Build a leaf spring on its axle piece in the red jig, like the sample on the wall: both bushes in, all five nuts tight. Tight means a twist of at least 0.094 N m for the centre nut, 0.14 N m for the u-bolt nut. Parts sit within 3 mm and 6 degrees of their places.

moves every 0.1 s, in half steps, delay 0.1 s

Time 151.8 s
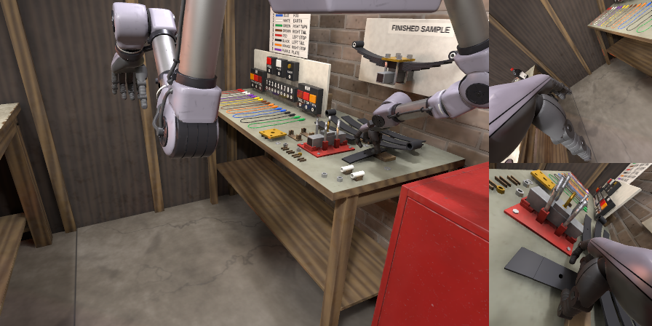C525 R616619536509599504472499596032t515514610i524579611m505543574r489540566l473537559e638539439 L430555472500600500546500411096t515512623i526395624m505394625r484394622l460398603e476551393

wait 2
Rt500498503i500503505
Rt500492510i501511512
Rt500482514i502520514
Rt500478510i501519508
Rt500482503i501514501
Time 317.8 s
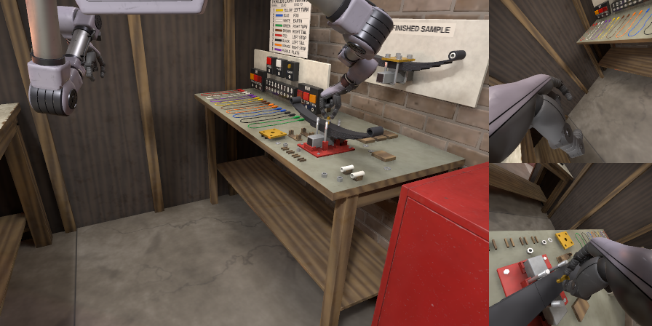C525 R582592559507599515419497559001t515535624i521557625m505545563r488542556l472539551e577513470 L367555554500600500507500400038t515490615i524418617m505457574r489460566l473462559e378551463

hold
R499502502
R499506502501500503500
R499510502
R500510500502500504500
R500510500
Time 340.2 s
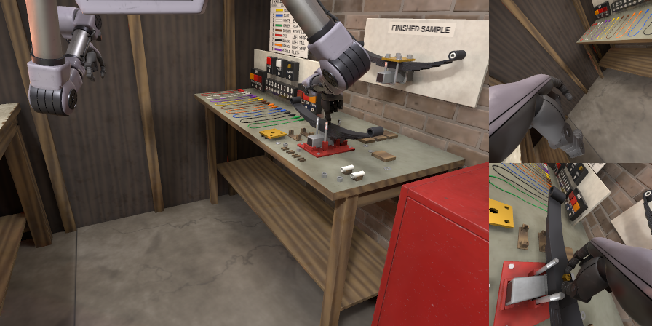C525 R582597558516599504508495600007t515531623i522561625m505545563r488543556l472541551e566526454 L367555554500600500507500400038t515490615i524418617m505457574r489460566l473462559e378551463

R503502499501426503500
R504502500499432502500t500497501i500501500m500499505r500498505l500498504
R503502499499432502500t500500501i500498500m500499512r500497510l501497509
R501502498499430502500t500501501i500497500
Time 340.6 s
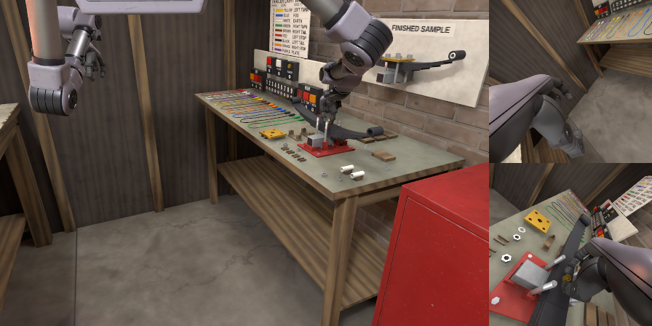C525 R582597559512599511458495590007t515531623i522561625m505544565r488541558l472539553e575516461 L367555554500600500507500400038t515490615i524418617m505457574r489460566l473462559e378551463

R500502500501426503500
R497502501501434503500t499502501i500499500
R497500501501458503500t500506498i499492497m500500499l500500499
Rt501519493i498481491m500500497r500501498l500500498
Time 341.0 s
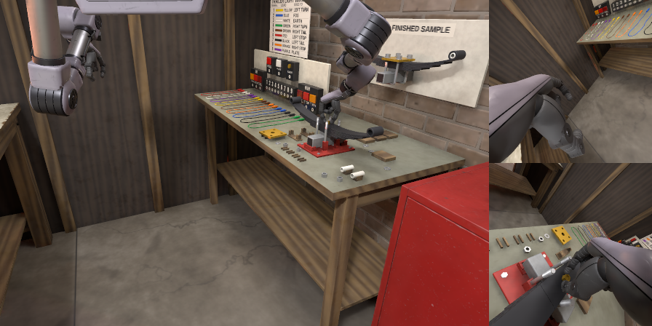C525 R582597559505599515422495562004t516533624i522559625m505544575r489540566l473538560e575517471 L367555554500600500507500400038t515490615i524418617m505457574r489460566l473462559e378551463

Rt503530486i497471484r500500497l500500497
R499502502500508500500t504531486m500500497
R501502503501534498500t505531485m500500497r500500497l500500498
R505500503501558498500t504525488i498478487m500500497r500500497l500500498
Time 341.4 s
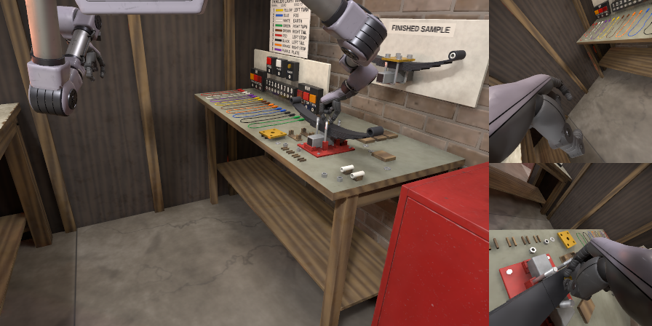C525 R581597558504599515421494561000t514540622i521550622m505544572r489540563l473538557e575517470 L367555554500600500507500400038t515490615i524418617m505457574r489460566l473462559e378551463

R507500504501570498500t504523489m500500497l500500498
R506498506501572498500t503520491i498480489m500500497r500500497l500500498
R501494510503570499500t504516493i499488494m500500497l500501498
R496494510503568499500t505512496i500494498m500500497r500501497l500501498
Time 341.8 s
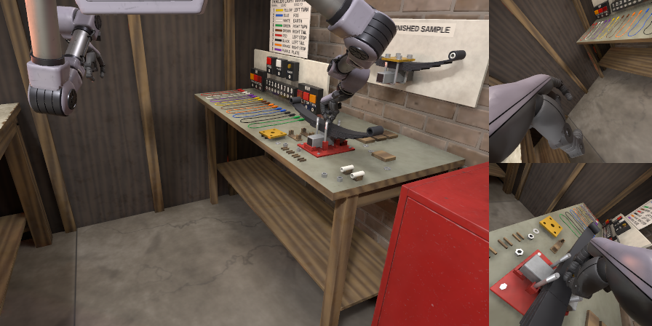C525 R583598557511599509461496592000t512545620i520542619m505544567r489540559l473538554e574518458 L367555554500600500507500400038t515490615i524418617m505457574r489460566l473462559e378551463

R494496510504570498500t504506499i500499501m500500497l500501498
R496498510504580498500t504503500i500503502m500500497r500501498l500501498
R496498510504592498500t504501501i500505503m500501498r500501499
R497500508501600498500t505499501i501509504r500502499l500501499
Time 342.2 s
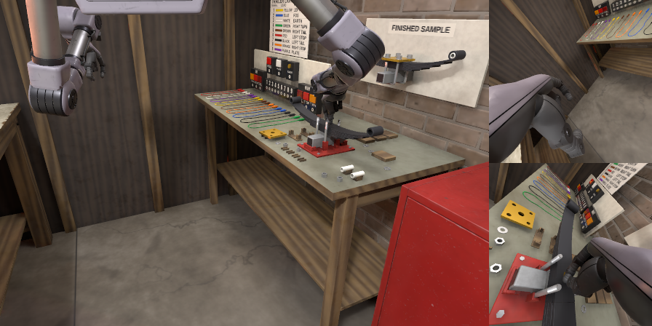C525 R582597557515599503513495599000t511543621i520540619m505544564r488541557l473539552e563529454 L367555554500600500507500400038t515490615i524418617m505457574r489460566l473462559e378551463

R500500507501614498500t505498502i501510505m500500501r500501501l500500501
R501500506501624498500t505497501i501511505m500499503r500500502l500500502
R503500507499628497500t505497502i501512506m500499504r500499504l500499503
R503502507498628496500t505496502i501515506m500500505r500499504l500499503
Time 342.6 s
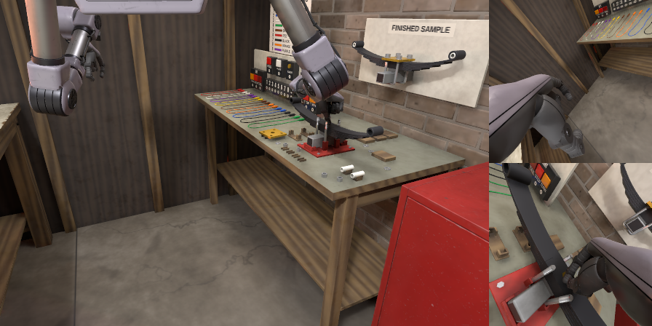C525 R582597557513599494573495568000t510542622i520540619m505544564r488542557l472539552e549540462 L367555554500600500507500400038t515490615i524418617m505457574r489460566l473462559e378551463

R504502505498626496500t505496502i501516506m500500504r500499504l500499503
R505500503497630498500m500500504r500499503
R506500502497626498500t505494502i502520508m500500506r500499505l500499504
R506500499497604498500t504493502i502525508
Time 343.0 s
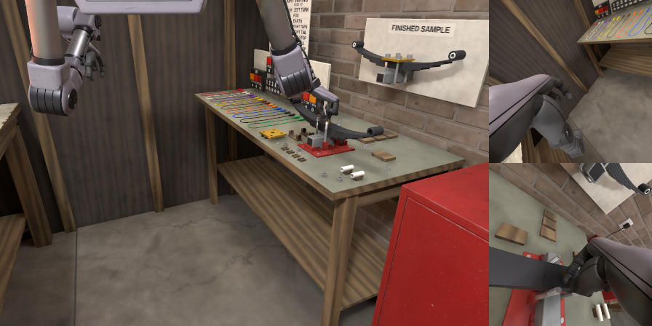C525 R581597558501599486596495473000t510542623i520540619m505544570r489541562l473538556e534541497 L367555554500600500507500400038t515490615i524418617m505457574r489460566l473462559e378551463

R506500494496558500500t504490502i503532508m500500503
R505500492496500500500t504488502i503527507l500500501
R507502488497436498500t504491501i502529507
R511504486499394497500t502496500i503531507
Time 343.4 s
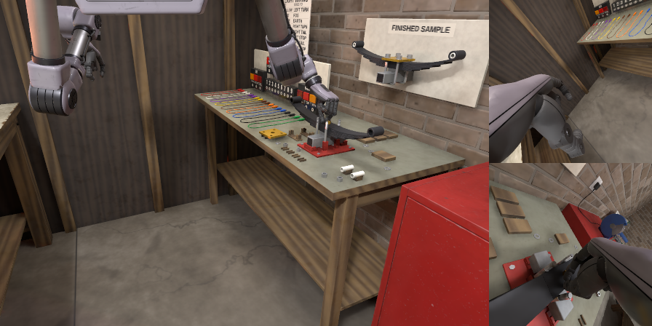C525 R580597559497599485586495450000t513532624i520547620m505544574r489540566l473537559e533540499 L367555555500600500507500400038t515490615i524418617m505457574r489460566l473462559e378551463

R513504487499376497500i503534507
R514502490499372497500i503537507
R516500489498372496500i503538507
R508502491500370500500i502520501
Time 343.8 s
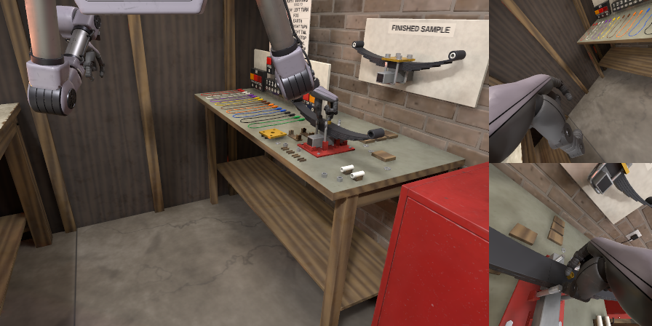C525 R581597559509599487598494521012t515530624i522568625m505544574r489540566l473537559e538545478 L367555554500600500507500400038t515490615i524418617m505457574r489460566l473462559e378551463

R498500499502374501500i499489500
R501500498502378501500i498480499
R496502502502388504500t499505499i498475498
R496502502501398503500i499487498
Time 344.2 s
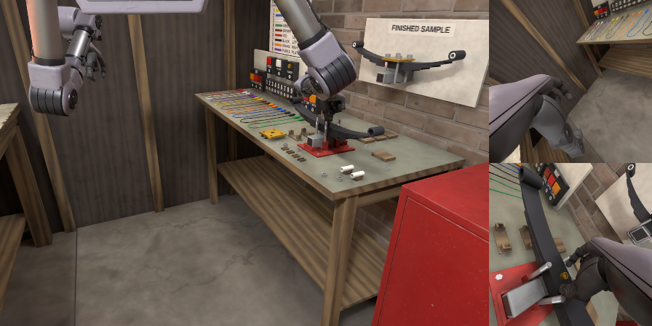C525 R582597558516599499536495593014t514528624i523570626m505544574r489540566l473537559e561531455 L368555554500600500507500400038t515490615i524418617m505457574r489460566l473462559e378551463

R504502500502410501500i499496499
R504502500502424501500t500501500
R503502499502430501500
R504502498500432500500i500500501
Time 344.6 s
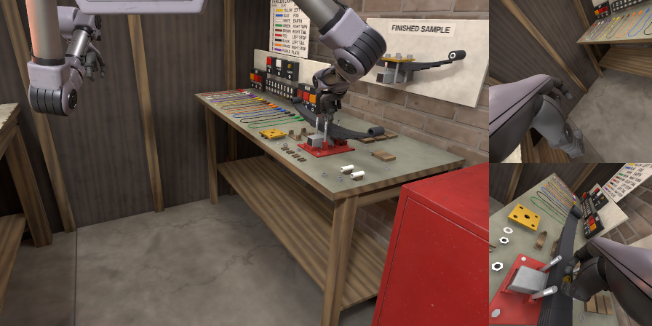C525 R582597559513599509476495597008t515531624i522563625m505544574r489540566l473537559e572520457 L367555554500600500507500400038t515490615i524418617m505457574r489460566l473462559e378551463

R504502498500428500500t500498501i500497501
R503502499499426502500t499497501i500496500
R500502500501426503500t499499500
R496502500501444503500t501514496i499485494m500500498r500500499l500500499
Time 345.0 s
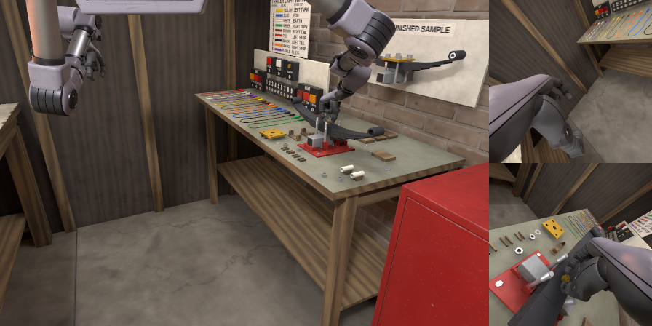C525 R583597559508599514432495573007t516531624i522560626m505544574r489540566l473537559e576516468 L367555554500600500507500400038t515490615i524418617m505457574r489460566l473462559e378551463

R497500501501470503500t502526490i498476488m500500497r500500497l500500497
Rt504533485i498471483m500500497
Ri498473485m500500497r500500497
Rt506527489i498477488m500500497r500500497l500500498
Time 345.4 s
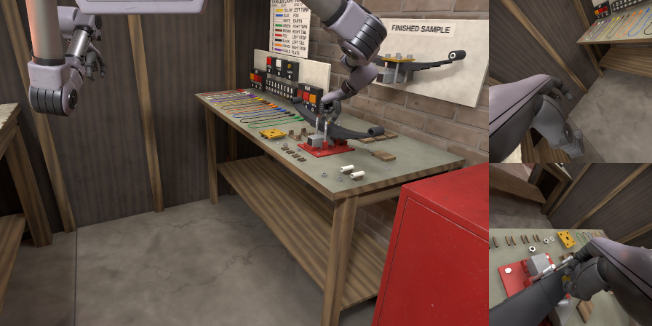C525 R582597559504599515419494559000t512535623i521554623m505544571r489540563l473537557e574517471 L367555554500600500507500400038t515490615i524418617m505457574r489460566l473462559e378551463

Rt509529487i498476487m500500497l500500498
Ri498476486m500500497r500500497l500500498
Rt509527488i498478488m500500497r500501497l500501498
Rt509524490i498481490m500500497l500501498
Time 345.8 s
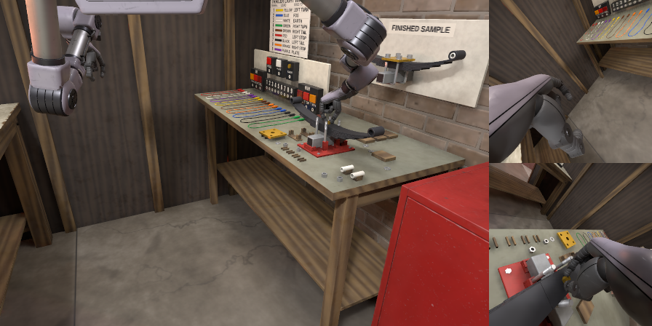C525 R582597559504599515419494559000t511535623i521554623m505544568r489540560l473537554e574517471 L367555554500600500507500400038t515490615i524418617m505457574r489460566l473462559e378551463

R499500502500518500500t509522491i498483491m500500497r500501497l500501498
R499500502498546499500t509521492i499484492m500500497r500501498l500501498
R500502500498566499500m500501498
R500502500501570498500r500501499l500501499
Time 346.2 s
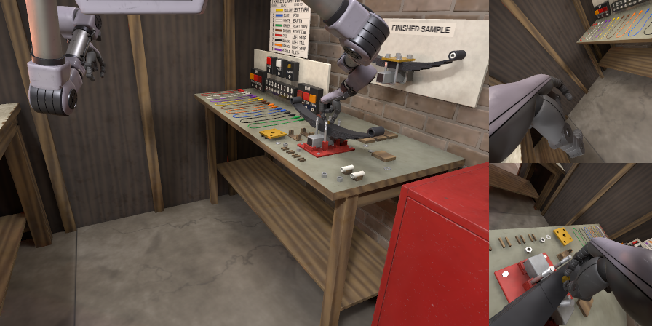C525 R582597559506599514429495570000t513534623i521554624m505544564r488542557l473539552e575516468 L367555554500600500507500400038t515490615i524418617m505457574r489460566l473462559e378551463

R499502497503570499500m500501499r500501499l500501499
R497502498503570499500t507522491i499481491
R497502498503568499500t507523491i498480490
R498502499501574498500t507524490i498479489
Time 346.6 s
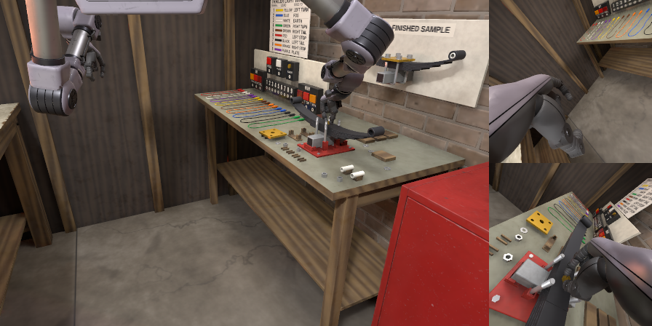C525 R582597558513599509477495597001t514535623i521555624m505545563r488543556l472540551e570522456 L367555554500600500507500400038t515490615i524418617m505457574r489460566l473462559e378551463

R498502499500584500500
R498502499501594498500
R498504499499606497500
R500504500499618497500
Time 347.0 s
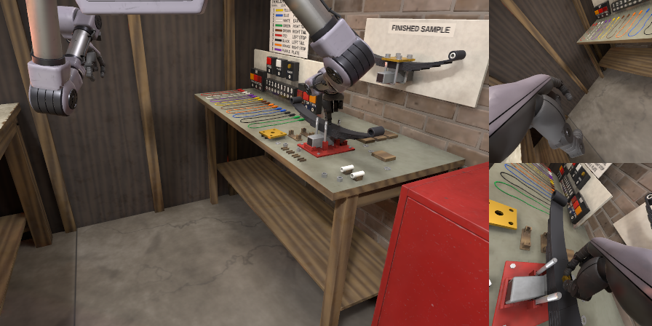C525 R583597558515599500536494593000t513535623i521556624m505545563r488543556l472540551e557535457 L367555554500600500507500400038t515490615i524418617m505457574r489460566l473462559e378551463

R498504499498626499500
R497504498498626499500
R497504498497630498500t508523491
R497504498496626500500
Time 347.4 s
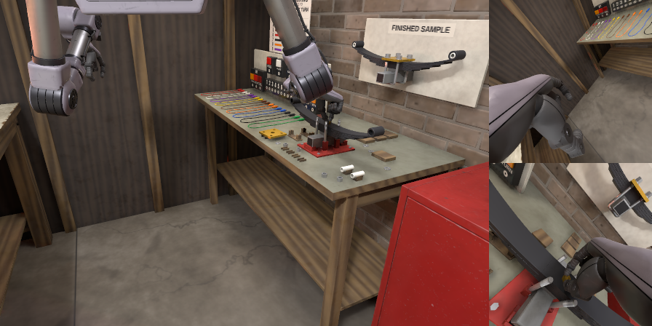C525 R582597558509599490595494531000t513535623i521556624m505545563r488543556l472540551e539544478 L367555554500600500507500400038t515490615i524418617m505457574r489460566l473462559e378551463

R494502498496626500500
R494502498496624500500t507519493i499482491
R492502497496586500500t503508498i499492497
Rt500499500i500499500
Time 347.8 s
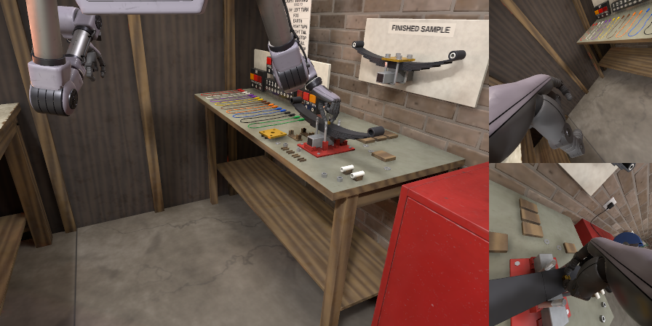C525 R582597558499599486590495456000t514536623i521556624m505545563r488543556l472540551e534540499 L367555554500600500507500400038t515490615i524418617m505457574r489460566l473462559e378551463

R495502497497470501500i500499500
R495504497496414502500t499499500i500499500
R495504492497384501500t500499500i500499499
R497502493497376501500t499497500i500500499
